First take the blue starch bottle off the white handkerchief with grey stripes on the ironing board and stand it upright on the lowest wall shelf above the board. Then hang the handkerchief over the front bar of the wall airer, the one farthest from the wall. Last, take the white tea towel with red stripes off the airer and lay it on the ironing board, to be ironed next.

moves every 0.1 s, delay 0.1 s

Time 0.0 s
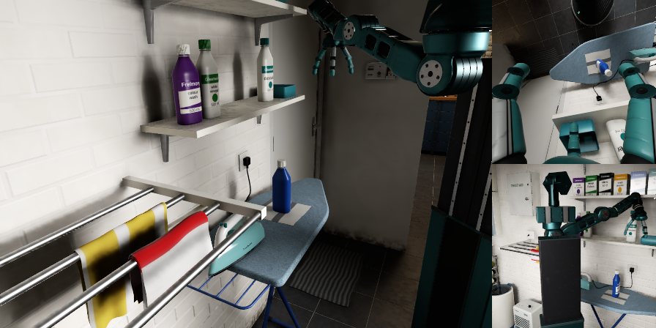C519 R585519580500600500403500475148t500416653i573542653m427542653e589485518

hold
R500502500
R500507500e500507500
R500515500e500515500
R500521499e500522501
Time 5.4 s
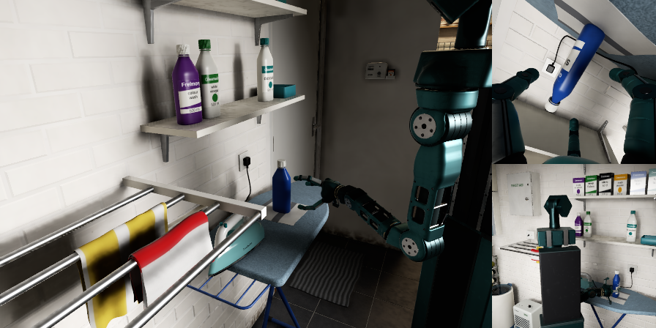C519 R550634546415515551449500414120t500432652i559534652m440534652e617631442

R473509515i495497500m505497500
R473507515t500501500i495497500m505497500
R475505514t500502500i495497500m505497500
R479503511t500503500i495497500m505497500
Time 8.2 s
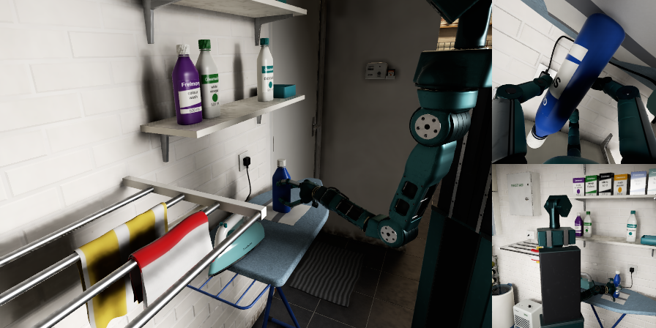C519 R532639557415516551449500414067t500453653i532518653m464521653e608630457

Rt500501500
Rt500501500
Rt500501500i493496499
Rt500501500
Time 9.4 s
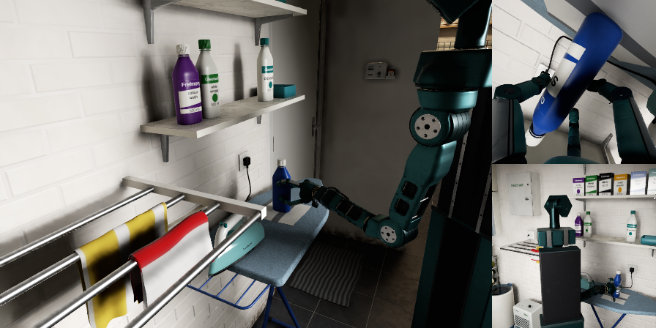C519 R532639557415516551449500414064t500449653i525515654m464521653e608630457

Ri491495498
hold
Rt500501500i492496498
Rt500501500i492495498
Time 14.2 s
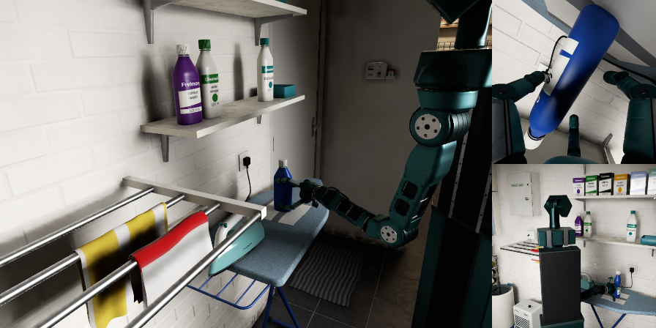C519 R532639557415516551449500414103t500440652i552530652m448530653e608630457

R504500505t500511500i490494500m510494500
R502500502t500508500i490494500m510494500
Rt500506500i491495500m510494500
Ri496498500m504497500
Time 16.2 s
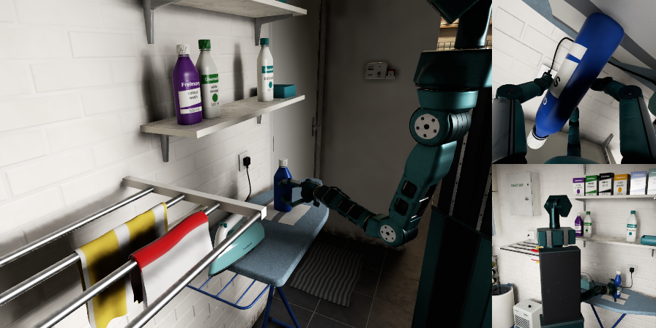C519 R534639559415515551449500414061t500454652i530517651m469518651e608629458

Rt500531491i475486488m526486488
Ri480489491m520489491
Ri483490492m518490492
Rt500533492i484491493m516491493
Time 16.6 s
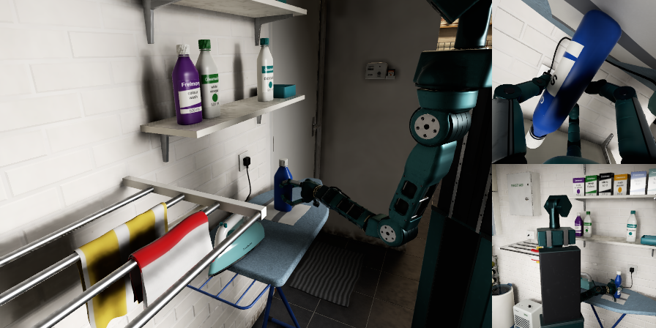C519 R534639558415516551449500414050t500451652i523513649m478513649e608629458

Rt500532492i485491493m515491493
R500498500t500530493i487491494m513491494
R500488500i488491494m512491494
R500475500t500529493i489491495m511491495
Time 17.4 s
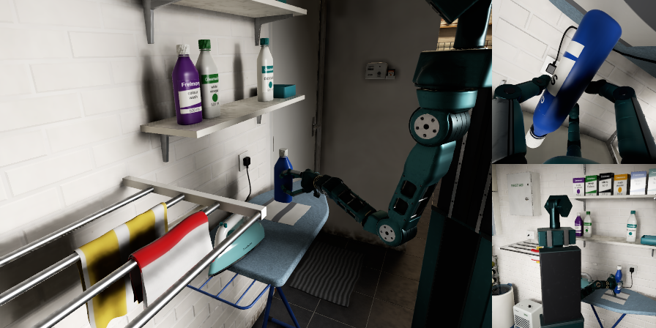C519 R534625558416516552447500415050t500451652i523513650m478513650e608629458

R503447488500505501500i492490495m508490495
R504448487501505500500t500528494i492489496m508490496
R505448486501505500500i493489496m507490496
R505447485501504501500i493488496m507489496
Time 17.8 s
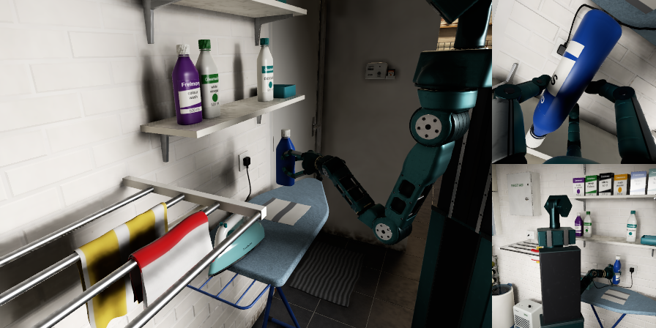C519 R536603553421516559440500420051t500451652i523513650m478513650e604628460

R505447485501504501500i493488495m507489495
R504448485501505500500t500527494i494488496m506489496
R503448485501504500500i495488496m505489496
R502448486501503500500i495488496m505489496
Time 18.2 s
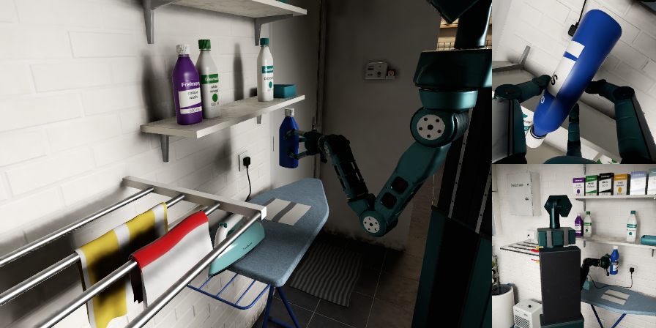C519 R538581547425516564435500424051t500451653i523513650m477513650e595625467

R500448487501503500500i495488496m504489497
R498447488501503501500i496488496m504489497
R496447488501503501500i496488496m504489497
R494447488i496488496m503489497
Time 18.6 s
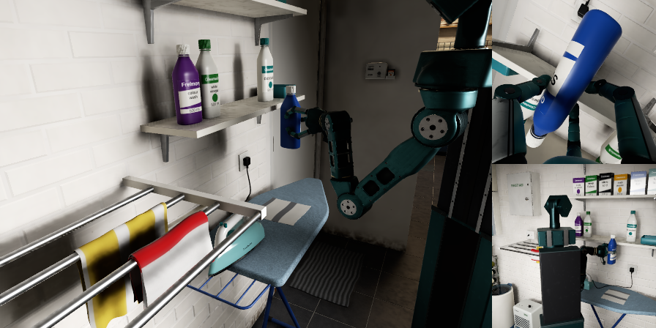C519 R538559541428516568431500427051t500451653i523513650m477513650e579614478

R493447488500501500500i496488497m503489497
R493448488500501500500i497487497m503488497
R491449489501501500500i497487497m503488497
R489449490i497487497m502488497
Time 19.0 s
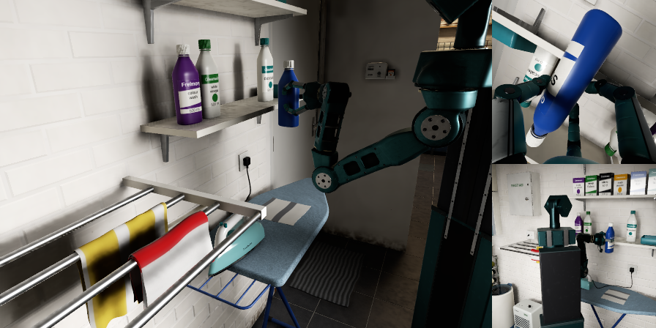C519 R535536536430516570429500429051t500451653i523513650m477513650e560593485

R484450491i497487497m502488497
R478453494i498487497m502488497
R469463502i498487497m502488497
R461475511i498487497m502488497
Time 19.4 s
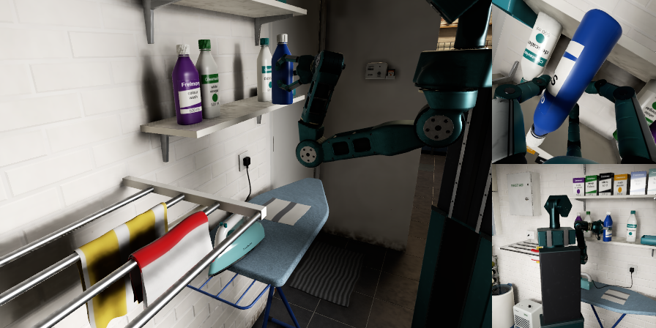C519 R527515533430516570429500429051t500451653i523513650m477513650e547571485

R456488518i498487497m502488497
R455499523i498487497m502488497
R458507523i498487497m502488497
R463510521i498487497m502488497
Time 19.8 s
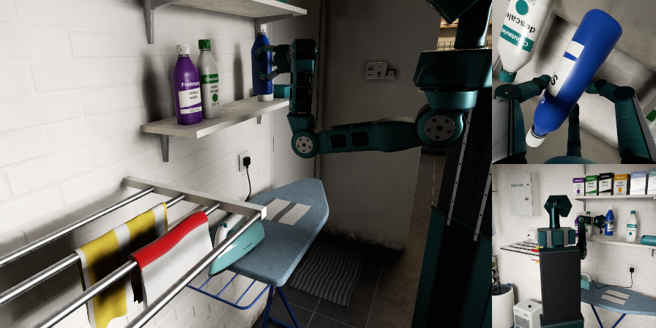C519 R509509541430516570429500430051t500452653i523513650m477513650e544565483

R473512515i498487497m502488497
R484513509i498487497m502488497
R494509504i498487497m502488497
R499503501i498487497m502488497
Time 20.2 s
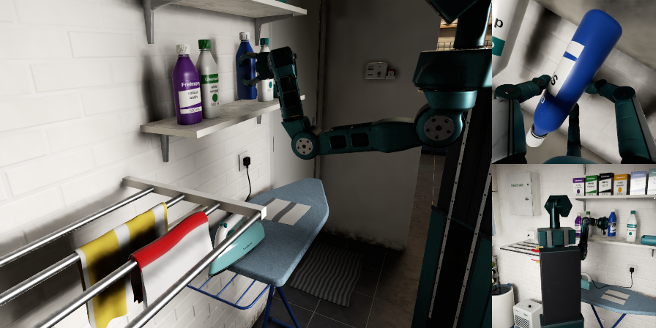C519 R496514548430516570429500429051t500452653i523513650m477513650e545567483

Ri498487497m501488497
Ri498487497m501488497
Ri498487497m501488497
Ri498487497m502487497
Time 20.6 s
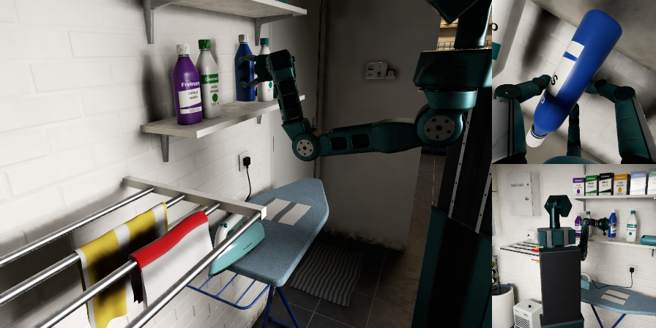C519 R495515549430516570429500429051t500452653i523513650m477513650e545567483

R502498499t500528493i497487496m502487497
Ri497486496m502487497
R502498499i497486496m502487497
Ri497486497m502487497
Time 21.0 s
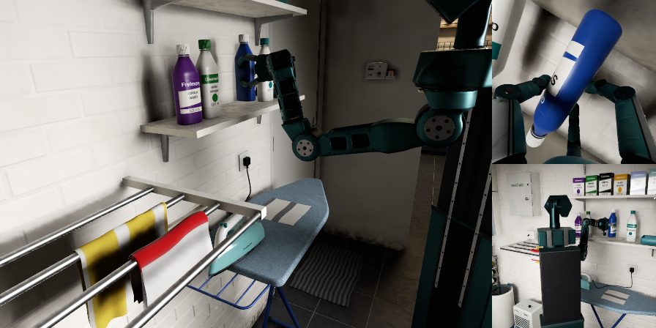C519 R496515549430516570429500429051t500452652i523513649m477513650e545567483

Ri497486497m502487497
Ri497486497m502487497
R501502499i497486497m502487497
R501508499i497486497m502487497
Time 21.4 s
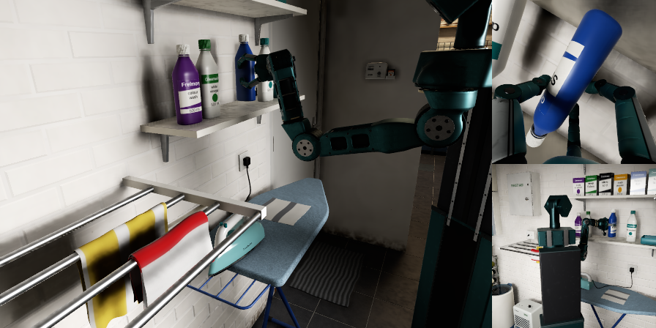C519 R496515549430516570429500429051t500452652i523513650m477513650e545567483

R501512499i497486497m502487497
R501512499i497486497m502487497
R501508499i497487497m502487497
R501504499i497487497m502487497
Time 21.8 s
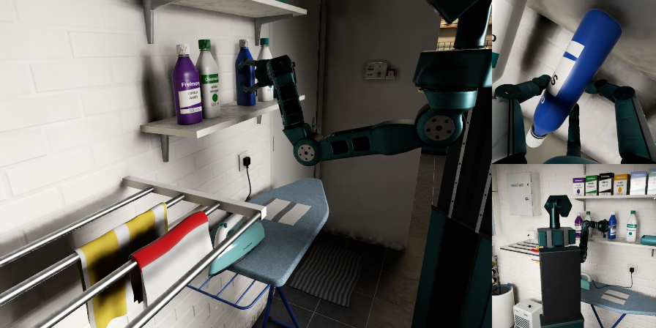C519 R496520548430516570429500429051t500452652i523513650m477513650e546572483

Ri497487497m502487497
Ri497487497m502487497
Ri497487496m502487497
Rt500514498i498495499m502495499
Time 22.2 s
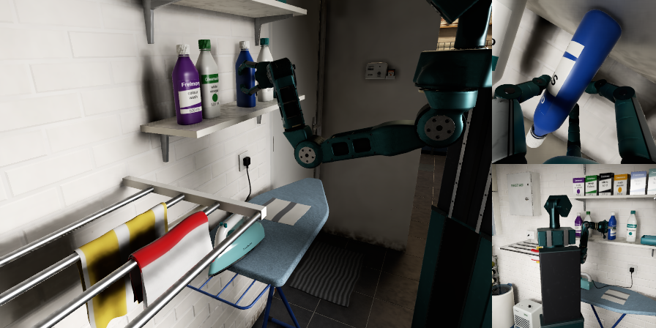C519 R496521548430515570429500429051t500452652i523513650m477513650e546573482

Rt500499500i500500501m501500500
Ri501501500m499500500
Rt500499500i502501500m498501500
Rt500499500i502501500m498501500
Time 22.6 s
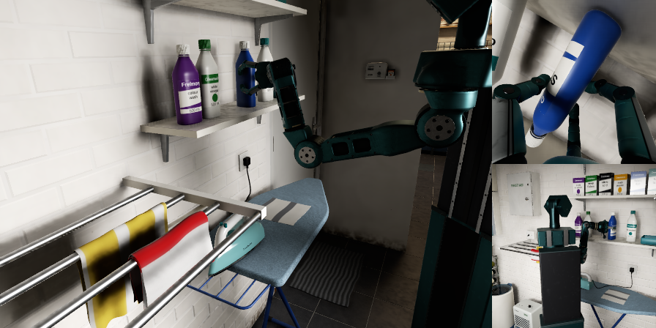C519 R496521548430515570429500429053t500449653i523514650m477514650e546573482

Rt500498500i503502500m497502500
R501500500500501500500t500492500i514508501m486508501
Rt500487500i525514502m473515501
Rt500488500i523513502m468518500
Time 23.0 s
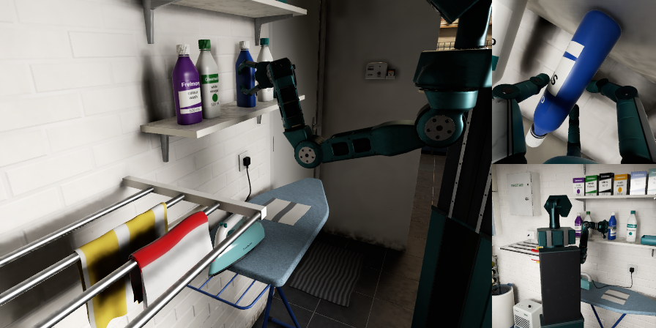C519 R496521548431515570429500430062t500446653i528516650m472516651e546573482

Rt500494500m481511500
Rt500501500m495503500
Rt500503500m503498501
Rt500504500
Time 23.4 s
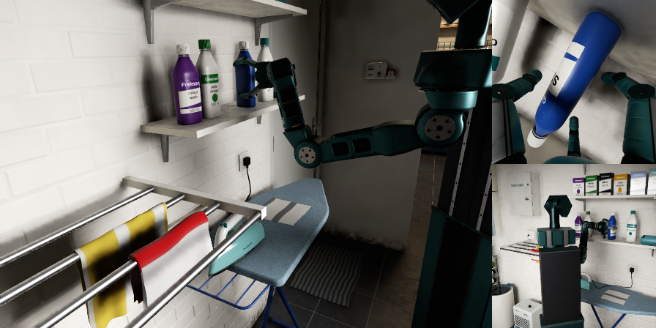C519 R496521548431515571429500430106t500436653i550529652m446531651e546573482

Rt500504500
R500500500t500504500
hold
hold
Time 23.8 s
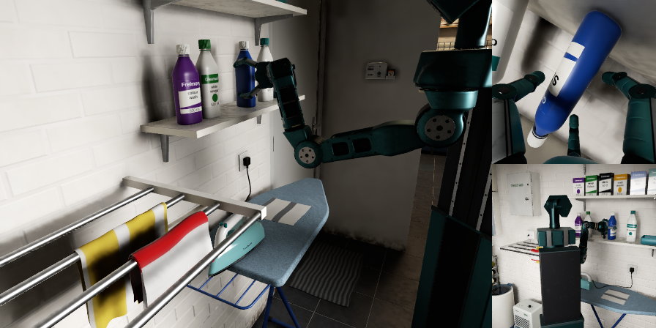C519 R496521548431515571429500430101t500441653i550529652m449529652e546573482

hold
hold
R499501500
hold
hold
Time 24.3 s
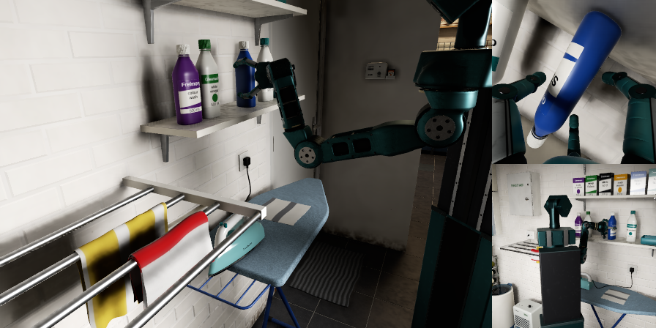C519 R496522548431515571429500430100t500442653i550529652m449529652e546573482

hold
R509498491t500504500i495497500m505497500
R519495482t500509500i490494500m510494500
R528493473t500510500i489494500m510494500
R535495468499500498500t500508500i490494500m510494500
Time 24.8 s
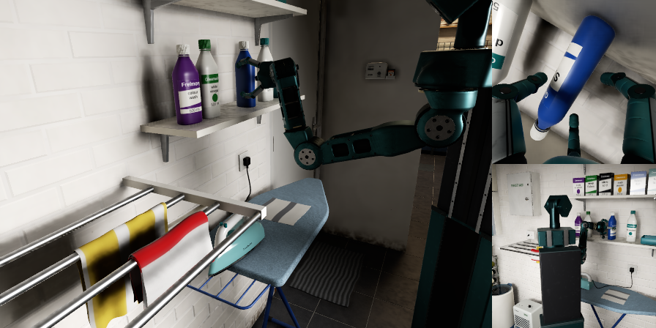C519 R500521545431515571429500430092t500446653i547527652m453527652e546574481

R538507470498499494500t500510500i495497500m509495500
R536520476496499489500t500504500i496498500m504497500
R532532485495499487500t500505500i496498500m504497500
R528540492495498486500t500503499m504498499
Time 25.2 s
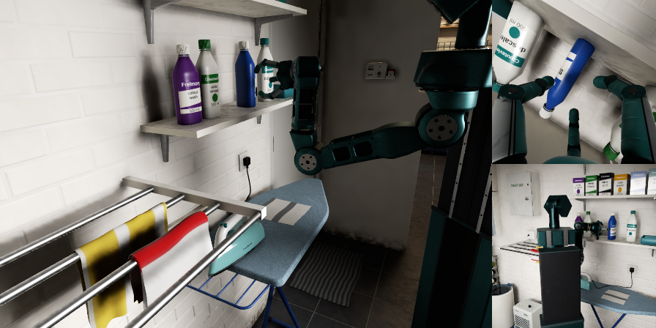C519 R515524531432523569430504429069t500457653i538522652m463521653e546577477

R524545496495498485500t500511498i487492497m513492497
R521547499494499485500t500502500i498499500m502499500
R516548502493499486500t500509498i489494497m510494497
R512549504493499486500t500497501i505503501m494503501
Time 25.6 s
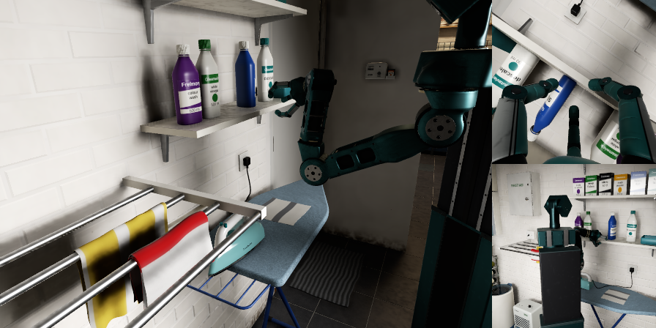C519 R526543529437542565433513427051t500464652i529517651m472516651e551587478

R507550507492498485500m495503501
R502550510491498485500
R498549512491498485500
R496549514491498485500
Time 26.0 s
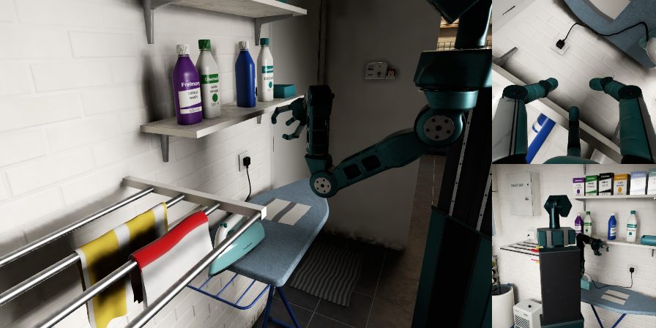C519 R530566531447563557438517423059t500462652i533519652m467519652e560598479

R494548515490498486500
R493548515489497487500
R493548515489497487500
R492548515489497487500
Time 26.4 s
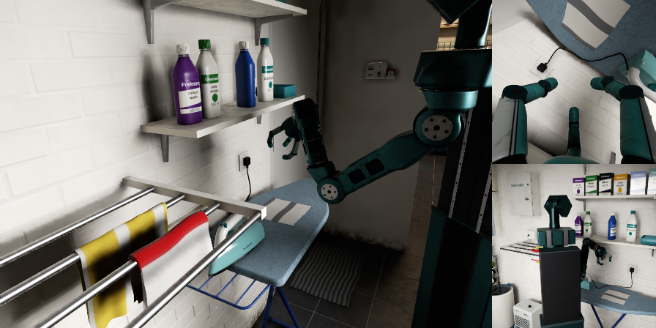C519 R528588537460581544445517418061t500461652i534519652m466520652e566603480

R492549514489497487500
R492549514489497487500
R493549514489497488500
R494549513489497489500
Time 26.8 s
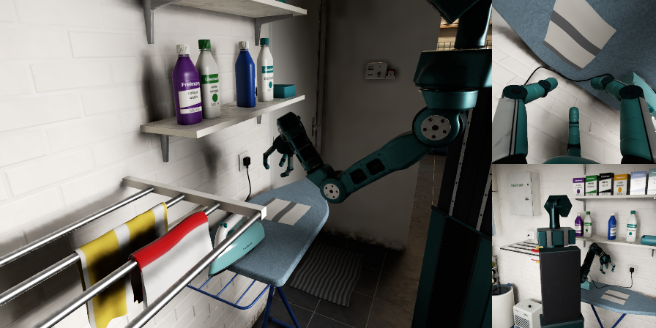C519 R525610543476594526452512413061t500461652i534520652m466520652e568603482

R495549511489496489500
R496549510490496489500
R497547507491496490500
R498545504493497493500
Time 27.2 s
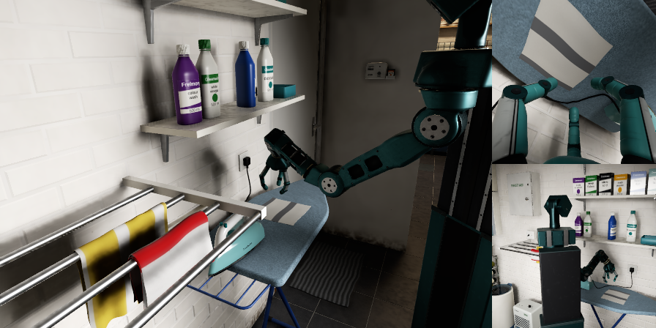C519 R524633548493599508458504409061t500461652i534520652m466520652e567599487

R499540502496498496500
R500536501
R500529501
R500524500
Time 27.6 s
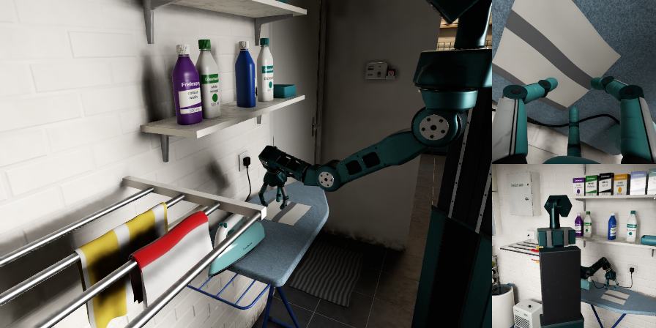C519 R524651549500600500462500408061t500461652i534520652m466520652e566596489

R499513500500500500500
hold
R499499500
hold
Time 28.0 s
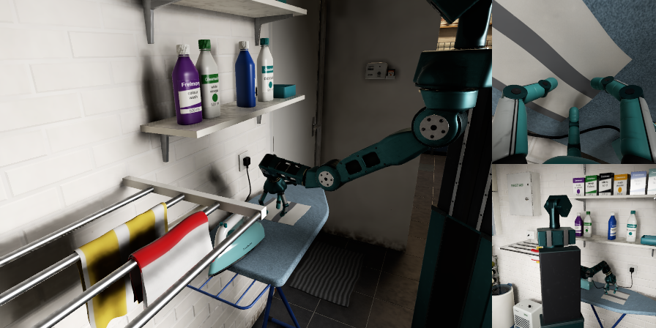C519 R523658549500600500461500408061t500461652i534520652m466520652e566596489

R500500499500501500500
R501501498500506500500
R501503498500510500500
R501504498500508500500
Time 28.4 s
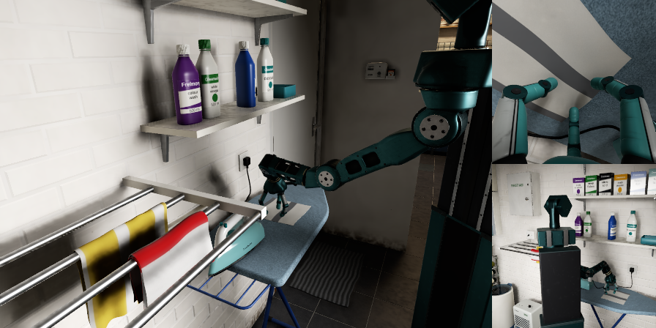C519 R524658549500600500458500409061t500461652i534520652m466520652e565596489

R500503499
R500503500
R500503500
R500503500
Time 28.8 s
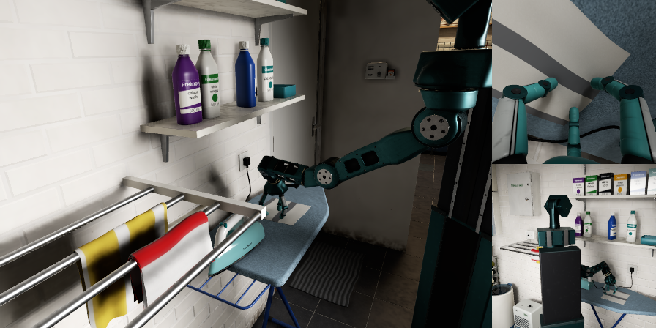C519 R524660548500600500452500412061t500461652i534520652m466520652e564594489

R500503500
R500504500
R500504500
R500504500
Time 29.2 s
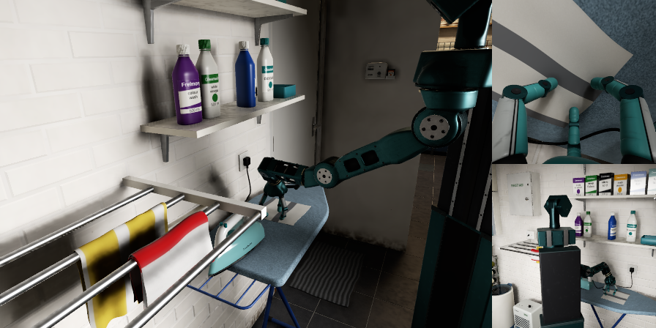C519 R524661548500600500452500412061t500461652i534520652m466519652e564594490

hold
Ri500500501
hold
hold
Rt500505500i496498501m503498501
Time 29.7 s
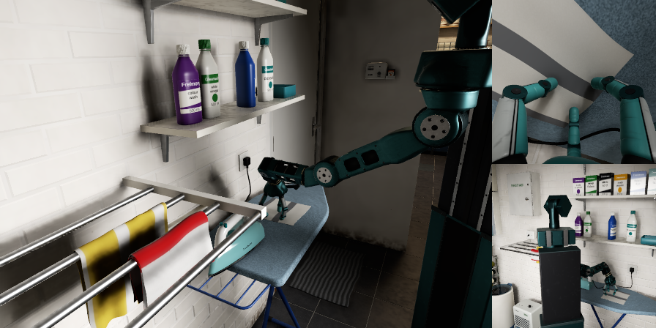C519 R524661548500600500452500412061t500461652i534520652m466519652e564593490

Ri496498500
Rt500505500m504498500
Rt500505500i495497500m505497500
Rt500505500
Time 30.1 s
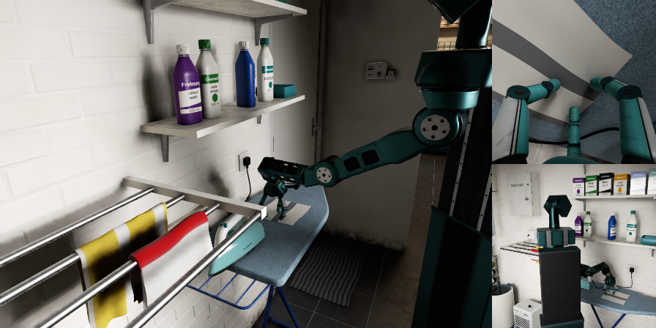C519 R523661548500600500452500412056t500466652i533519653m467519653e564593490

Rt500505500
Rt500505500i499500500m505497500
Rt500505500m505497500
Rt500505500m505497500
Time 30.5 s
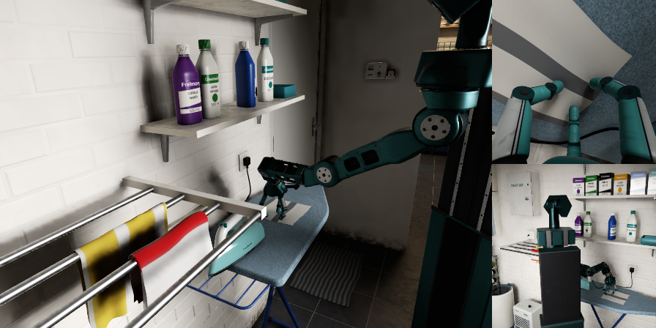C519 R523661548500600500452500412050t500473652i533519653m470517653e564593490

Rt500505500m505497500
Rt500505500m506497500
Rt500505500
Rt500505500m501499499
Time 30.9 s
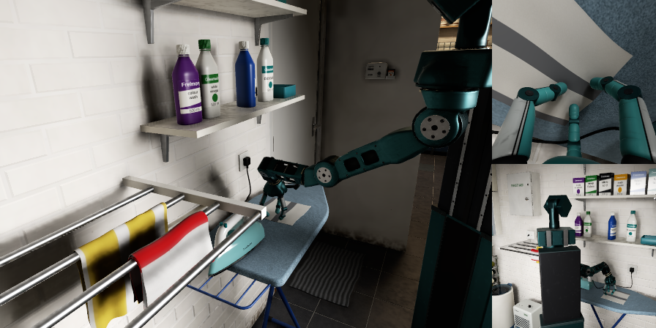C519 R523661548499600500452500412044t500479652i533519653m472516653e564593490

Rt500505500
Rt500505500
Rt500505500
Rt500505500
